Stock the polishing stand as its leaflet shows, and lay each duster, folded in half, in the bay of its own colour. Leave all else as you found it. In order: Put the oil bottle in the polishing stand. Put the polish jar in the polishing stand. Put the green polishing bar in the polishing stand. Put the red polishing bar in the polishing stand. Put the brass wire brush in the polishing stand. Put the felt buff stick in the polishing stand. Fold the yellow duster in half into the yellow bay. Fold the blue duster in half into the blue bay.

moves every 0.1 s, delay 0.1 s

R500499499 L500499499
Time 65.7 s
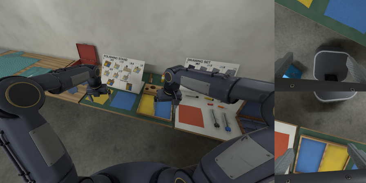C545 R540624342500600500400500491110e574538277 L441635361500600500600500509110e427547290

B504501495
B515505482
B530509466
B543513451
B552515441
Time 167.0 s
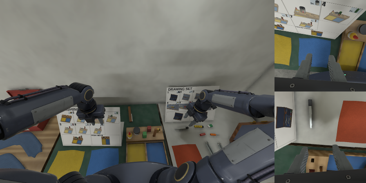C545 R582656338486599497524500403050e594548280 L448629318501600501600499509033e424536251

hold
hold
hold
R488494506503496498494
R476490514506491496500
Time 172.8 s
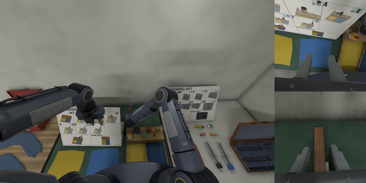C545 R483701386486566573598501519044e536597338 L448629317501600500600499509033e424536250

R500500500
R500502500
R501503499
R501503499
R501503499
R500504499
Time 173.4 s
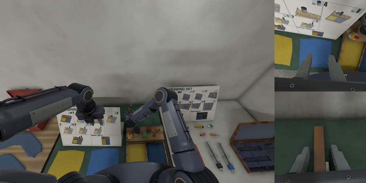C545 R483702386486566573598501519044e536599338 L448629317501600500600499509033e424536250

R500498499
hold
hold
R501499499
hold
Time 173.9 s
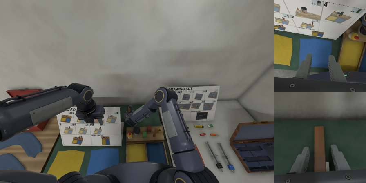C545 R483702386486566573598501519044e535598338 L448629317501600500600499509033e424536250

hold
R501497499
hold
hold
R500499499
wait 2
R500499500500500500493
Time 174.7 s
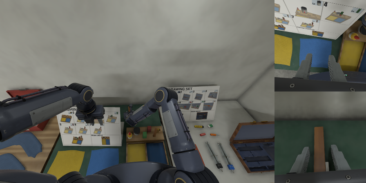C545 R483701386486567573598501519044e536598338 L448629317501600500600499509033e424536250

R499500500
R499500500
R500500500500500500504
R500500499500500500504
R500500499500500500504
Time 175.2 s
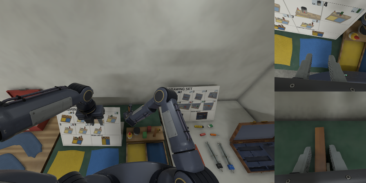C545 R482701386486567573598501519037e535598338 L448629317501600500600499509033e424536250

R501499499500500500504
hold
R501499499500500500493
hold
hold
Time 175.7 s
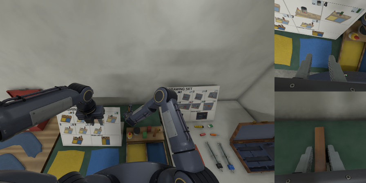C545 R482701386486567573598500519024e535598337 L448629317501600500600499509033e424536250

R500499499500500500493
hold
hold
R502482500500500500491
R504465500
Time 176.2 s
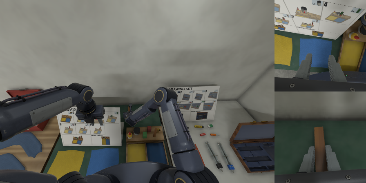C545 R482701386486567573598500519021e535598337 L448629317501600500600499509033e424536250

R508458499497500500500
R513462496493500499500
R514463496492501499500e517461485
R515466496491501499500
R519474493488501499500
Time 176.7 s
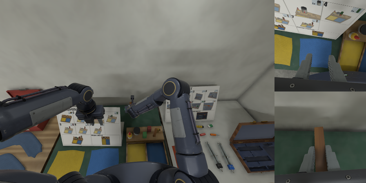C545 R488680385487573567598501518021e541578331 L448629317501600500600499509033e424536250

R523483489485501498500
R525486487484501498500
R526485487483501498500
R527486486483501498500
R527487485482501498500
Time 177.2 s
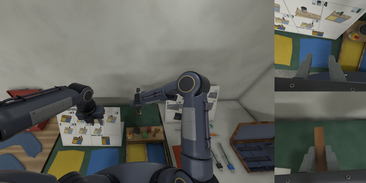C545 R500671380491589544599502516021e552565324 L448629317501600500600499509033e424536250

R526487485483501498500
R525487485483501498500
R523491484483501498500
R520497484483501498500
R519500484483501498500
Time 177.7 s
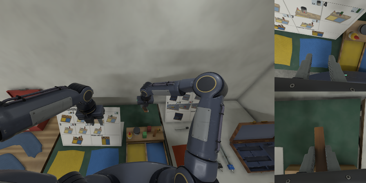C545 R514665372495599512599503513021e568566322 L448629317501600500600499509033e424536250

R518500484484501498500
R518499484485501498500
R519499484485501498500
R518499483484501498500
R517499484484501498500
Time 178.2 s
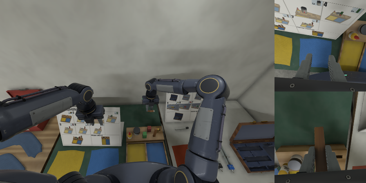C545 R524665363499599483599503511021e573571324 L448629317501600500600499509033e424536250

R517498484484501498500
R517497485485501498500
R517497484485501498500
R517497484484501498500
R517497484484501498500
